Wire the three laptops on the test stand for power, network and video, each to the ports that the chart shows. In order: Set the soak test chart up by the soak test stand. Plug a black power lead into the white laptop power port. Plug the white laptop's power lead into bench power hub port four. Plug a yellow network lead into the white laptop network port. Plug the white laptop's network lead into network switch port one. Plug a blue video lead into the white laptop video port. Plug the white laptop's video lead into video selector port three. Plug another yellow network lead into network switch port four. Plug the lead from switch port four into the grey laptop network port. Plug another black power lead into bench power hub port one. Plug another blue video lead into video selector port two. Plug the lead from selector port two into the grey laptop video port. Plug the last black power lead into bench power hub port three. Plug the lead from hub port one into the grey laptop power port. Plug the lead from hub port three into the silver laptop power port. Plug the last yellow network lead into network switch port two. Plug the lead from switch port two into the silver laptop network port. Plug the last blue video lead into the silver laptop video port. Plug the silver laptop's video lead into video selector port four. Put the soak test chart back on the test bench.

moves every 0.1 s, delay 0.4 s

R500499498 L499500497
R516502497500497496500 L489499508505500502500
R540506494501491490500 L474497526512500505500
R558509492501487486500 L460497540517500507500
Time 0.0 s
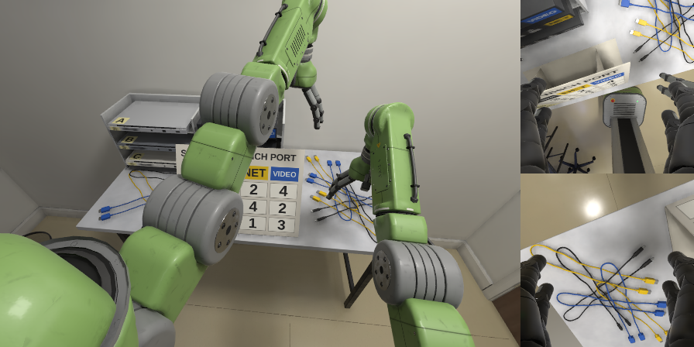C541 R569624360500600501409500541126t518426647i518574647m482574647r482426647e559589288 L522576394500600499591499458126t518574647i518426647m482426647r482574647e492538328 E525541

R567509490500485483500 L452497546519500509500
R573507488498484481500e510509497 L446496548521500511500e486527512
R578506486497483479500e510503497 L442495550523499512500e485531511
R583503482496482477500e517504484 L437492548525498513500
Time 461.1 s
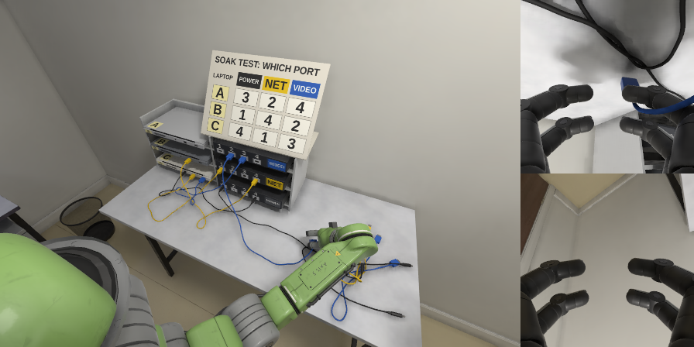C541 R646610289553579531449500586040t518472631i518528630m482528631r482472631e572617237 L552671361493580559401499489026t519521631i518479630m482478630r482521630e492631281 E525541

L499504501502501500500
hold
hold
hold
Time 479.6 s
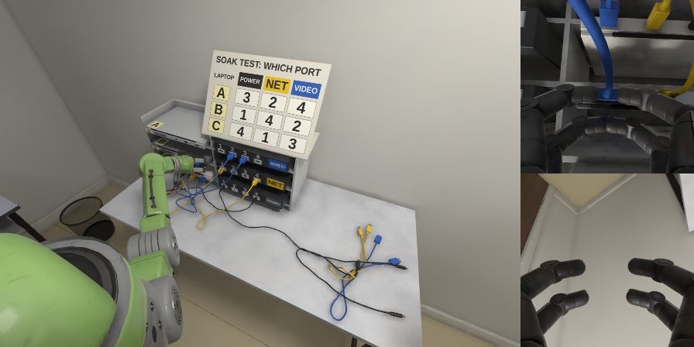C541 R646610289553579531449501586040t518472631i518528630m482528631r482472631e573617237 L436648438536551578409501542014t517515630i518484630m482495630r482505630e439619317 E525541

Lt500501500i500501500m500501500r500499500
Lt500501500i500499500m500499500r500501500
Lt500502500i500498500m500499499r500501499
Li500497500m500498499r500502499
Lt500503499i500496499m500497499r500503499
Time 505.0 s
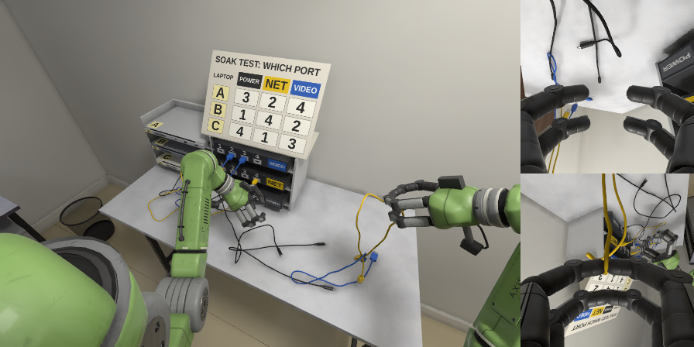C541 R571594331455563563419501441000t518492631i518507631m482505631r482495631e569608247 L500641363562578504494499600035t519526631i518475631m482475631r482526631e460624290 E525541

hold
hold
hold
hold
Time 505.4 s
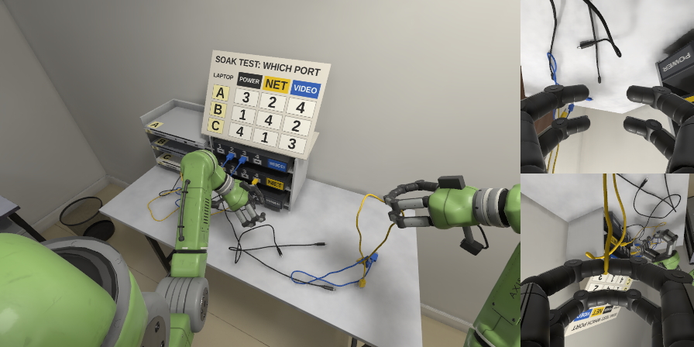C541 R571594331455563563419501441000t518492631i518507631m482505631r482495631e569608247 L500641363562578504494499600035t519526631i518475631m482475631r482526631e460624290 E525541

hold
hold
hold
hold
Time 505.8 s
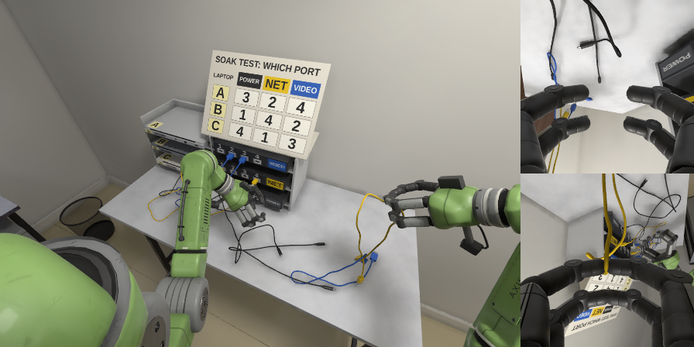C541 R571594331455563563419501441000t518492631i518507631m482505631r482495631e569608247 L500641363562578504494499600035t519526631i518475631m482475631r482526631e460624290 E525541

hold
hold
hold
hold
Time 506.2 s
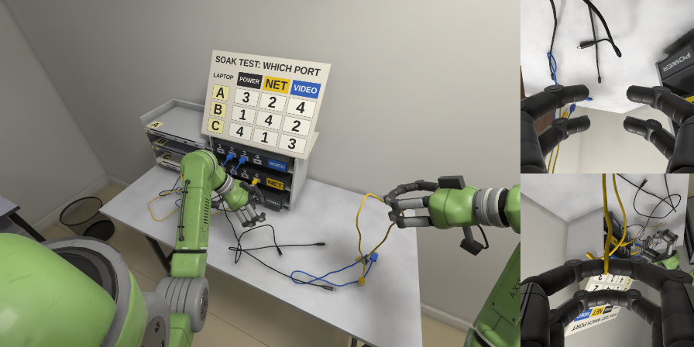C541 R571594331455563563419501441000t518492631i518507631m482505631r482495631e569608247 L500641363562578504494499600035t519526631i518475631m482475631r482526631e460624290 E525541

hold
hold
hold
hold
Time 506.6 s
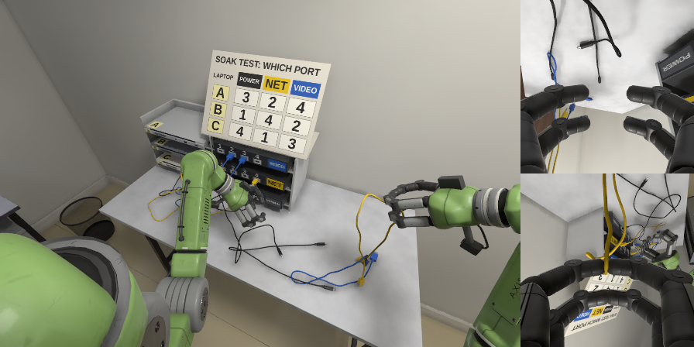C541 R571594331455563563419501441000t518492631i518507631m482505631r482495631e569608247 L500641363562578504494499600035t519526631i518475631m482475631r482526631e460624290 E525541

R502501498
R505505497
R509510497
R512514497
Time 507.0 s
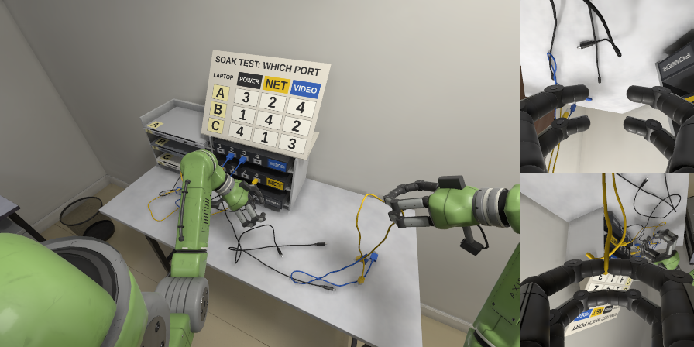C541 R571594331455563563419501441000t518492631i518507631m482505631r482495631e569608247 L500641363562578504494499600035t519526631i518475631m482475631r482526631e460624290 E525541

R515517496
R516518496
R517517496
R518513495
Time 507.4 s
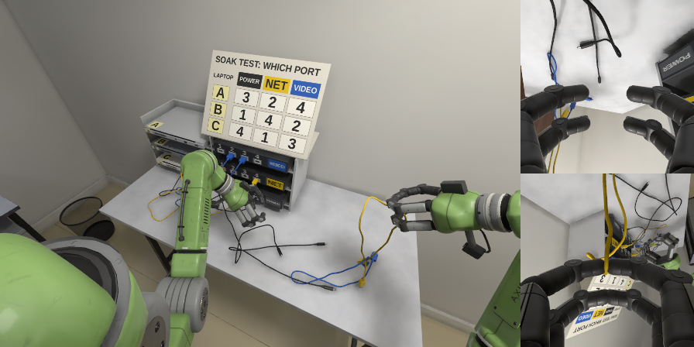C541 R574597331455563563419501441000t518492631i518507631m482505631r482495631e569609246 L500641363562578504494499600035t519526631i518475631m482475631r482526631e460624290 E525541

R521507495
R523503496
R524501497499500500500
R525500497
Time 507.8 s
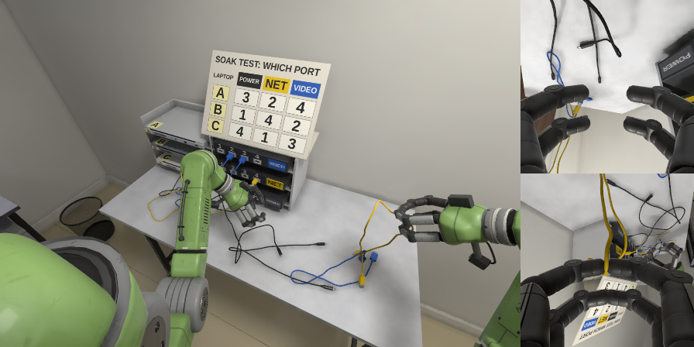C541 R581605330455563563419501441000t518492631i518507631m482505631r482495631e570613244 L500641363562578504494499600035t519526631i518475631m482475631r482526631e460624290 E525541

R526499497
R526499497
R524499497
R523499498
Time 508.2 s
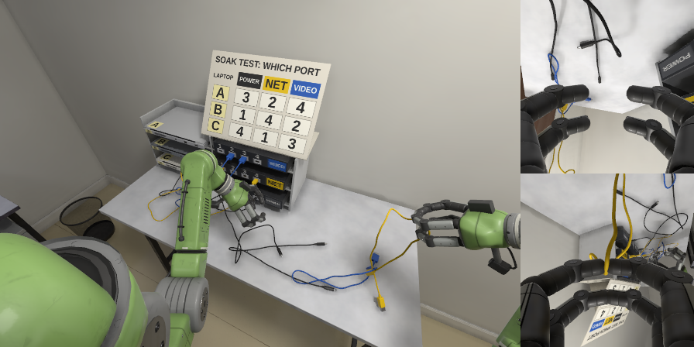C541 R591606328455564562419500441000t518492631i518507631m482505631r482495631e575612244 L500641363562578504494499600035t519526631i518475631m482475631r482526631e460624290 E525541

R522498498
R520499497
R515499497
R510499498
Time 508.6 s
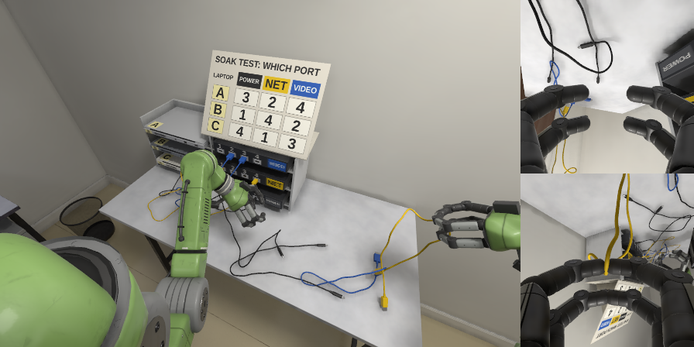C541 R601606328455564562419500441000t518492631i518507631m482505631r482495631e581608246 L500641363562578504494499600035t519526631i518475631m482475631r482526631e459624290 E525541

hold
hold
hold
hold
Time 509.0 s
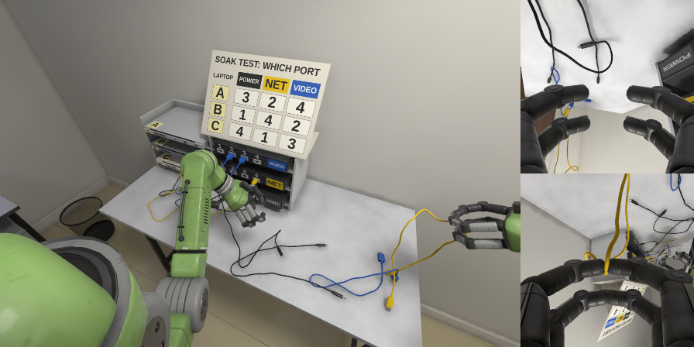C541 R609606327455564562419500441000t518492631i518507631m482505631r482495631e586606247 L500641363562579504494499600035t519526631i518475631m482475631r482526631e459624290 E525541

hold
hold
hold
R500499498
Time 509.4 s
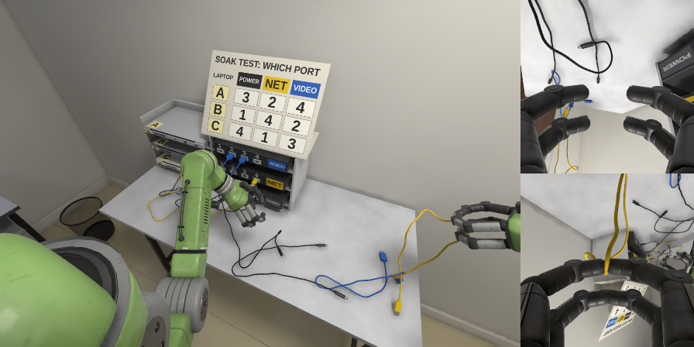C541 R610606327455564562419500441000t518492631i518507631m482505631r482495631e586605247 L500641363562579504494499600035t519526631i518475631m482475631r482526631e459624290 E525541

hold
hold
hold
hold
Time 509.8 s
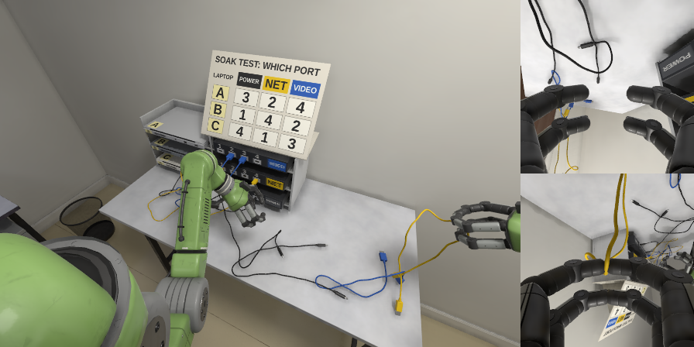C541 R610606327455564562419500441000t518492631i518507631m482505631r482495631e586605247 L500641363562579504494499600035t519526631i518475631m482475631r482526631e459624290 E525541

hold
hold
hold
hold
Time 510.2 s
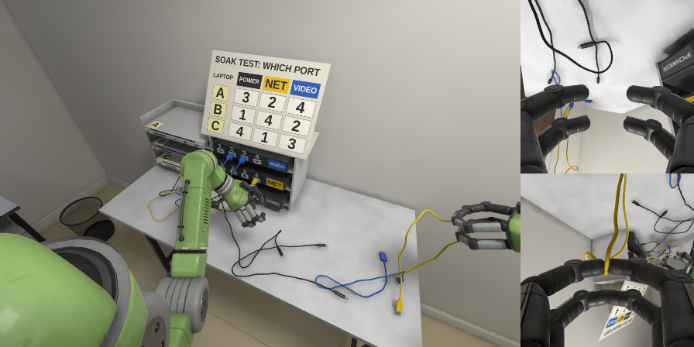C541 R610606327455564562419500441000t518492631i518507631m482505631r482495631e586605247 L500641363562579504494499600035t519526631i518475631m482475631r482526631e459624290 E525541

hold
hold
hold
hold
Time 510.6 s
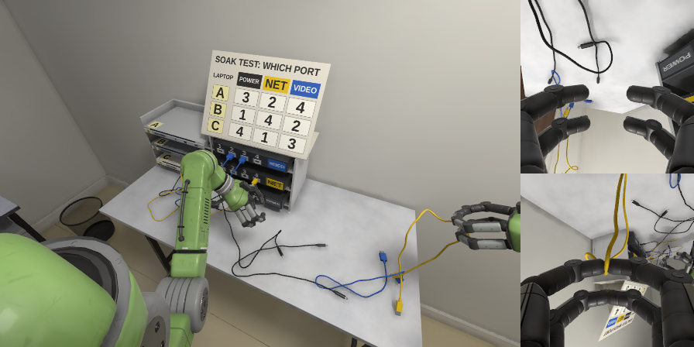C541 R610606327455564562419500441000t518492631i518507631m482505631r482495631e586605247 L500641363562579504494499600035t519526631i518475631m482475631r482526631e459624290 E525541

hold
hold
L504502495t500496500i500503500m500503500r500497500
L510505490500501499500t500494500i500505500m500505500r500495500
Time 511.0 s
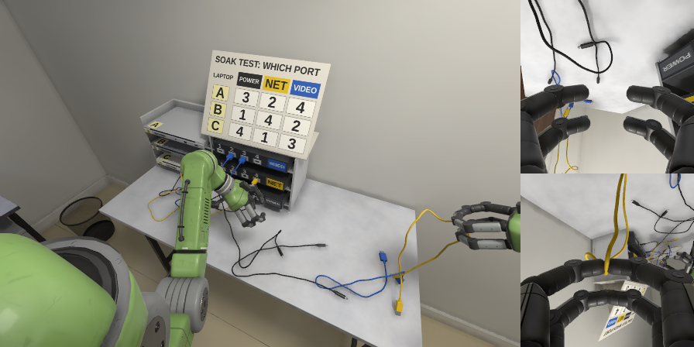C541 R610606327455564562419500441000t518492631i518507631m482505631r482495631e586605247 L500641363562579504494499600035t519526631i518475631m482475631r482526631e459624290 E525541

L520510485500503498500t500498500i500502500m500502500r500498500
L528515481500504498500t500498498i500505498m500505498r500495498
L533518476500505498500t500501500i500502500m500502500r500498500
L535519474500505497500t500499499i500504499m500504499r500496499
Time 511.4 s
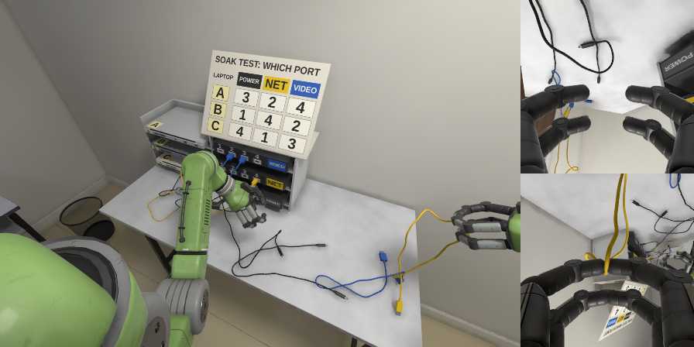C541 R610606327455564562419500441000t518492631i518507631m482505631r482495631e586605247 L501642362562578504495499600031t519523631i518476631m482476631r482524631e460624290 E525541

L535519474500505497500t500494498i500510496m500510496r500490496
L534519474500505497500t500499500i500501500m500501500r500499500
L534518475500504497500i500497502m500497502r500503502
L534518476500504497500
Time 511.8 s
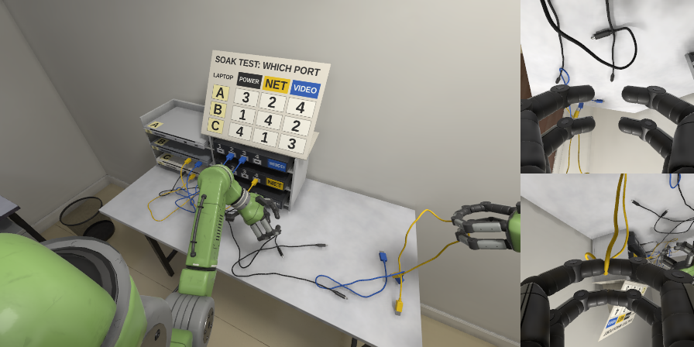C541 R610606327455564562419500441000t518492631i518507631m482505631r482495631e586605247 L512647355564577501500499600025t519521630i518480630m482480630r482520630e462629284 E525541

L534518477500505497500i500497501m500497501
L534518477500505497500
L533517478500504497500
L529515480499504497500
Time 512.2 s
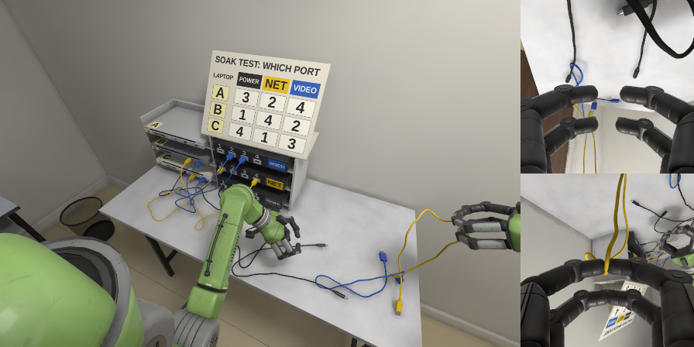C541 R610606327455564562419500441000t518492631i518507631m482505631r482495631e586605247 L529657343567574496507499600021t519520630i518482630m482482630r482518630e464635277 E525541

L521511485499503497500
L513507490500502498500
L506503494
L501500498
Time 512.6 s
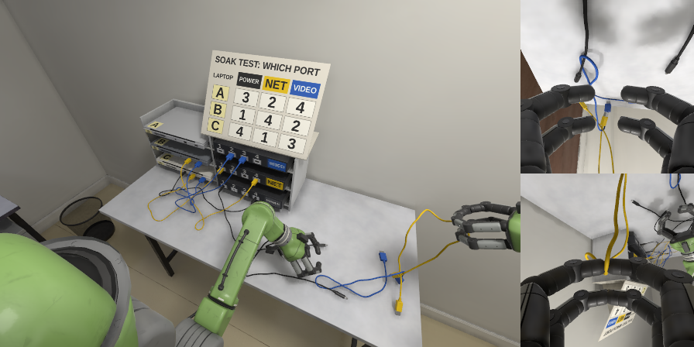C541 R610606327455564562419500441000t518492631i518507631m482505631r482495631e586605247 L544664333569572491514499599024t519520630i518480631m482480631r482519631e465638273 E525541

hold
hold
hold
hold
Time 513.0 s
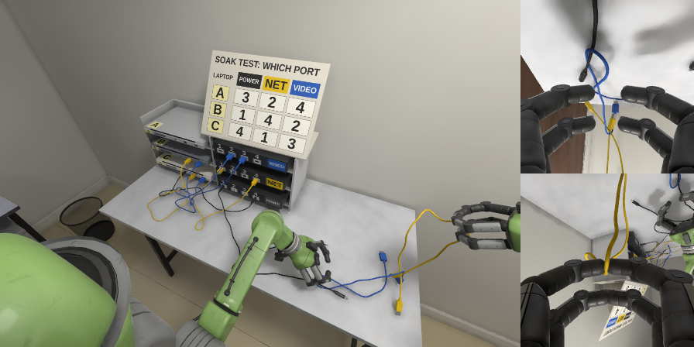C541 R610606327455564562419500441000t518492631i518507631m482505631r482495631e586605247 L549667329570571489517499599024t519520630i518480631m482480631r482519631e466639272 E525541

hold
L498499500
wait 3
L499504499
L499508499
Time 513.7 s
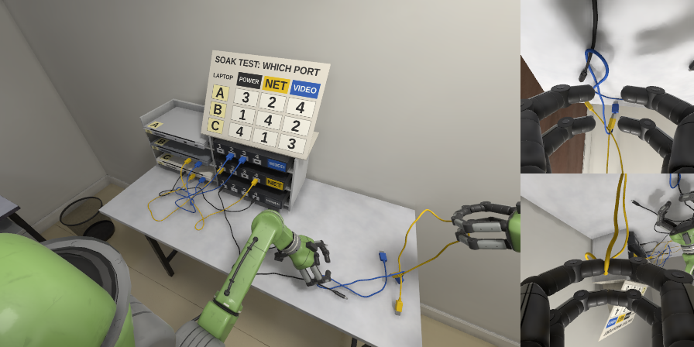C541 R610606327455564562419500441000t518492631i518507631m482505631r482495631e586605247 L549667330570570489517499599024t519520630i518480631m482480631r482519631e466639272 E525541

L500512499
L501514499
L503513498
L504510498
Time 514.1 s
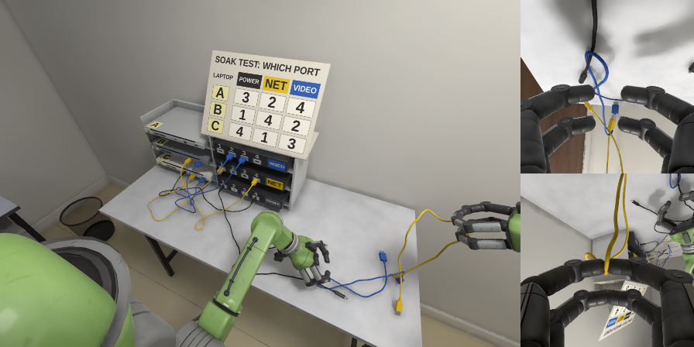C541 R610606327455564563419500441000t518492631i518507631m482505631r482495631e586605247 L549669330570571489517499599024t519520630i518480631m482480631r482519631e466639272 E525541

L503507498
L502504499
L501502499
hold
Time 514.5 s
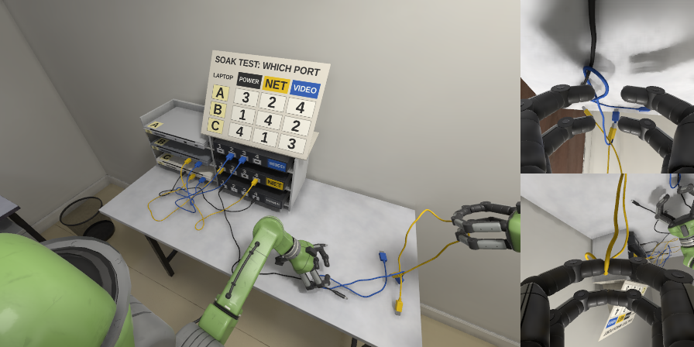C541 R610606327455564562419500441000t518492631i518507631m482505631r482495631e586605247 L550674329570570488517499599024t519520630i518480631m482480631r482519631e466641271 E525541

hold
hold
L500499500
L502500499
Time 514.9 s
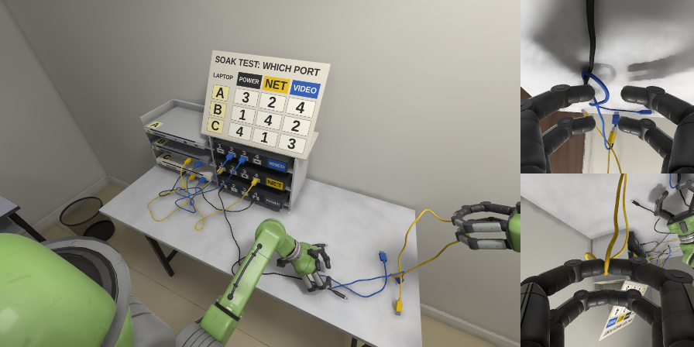C541 R610606327455564563419500441000t518492631i518507631m482505631r482495631e586605247 L551676329570570488517499599024t519520630i518480631m482480631r482519631e466641271 E525541

L506500499
L508500498
L507500498
L504500498
hold
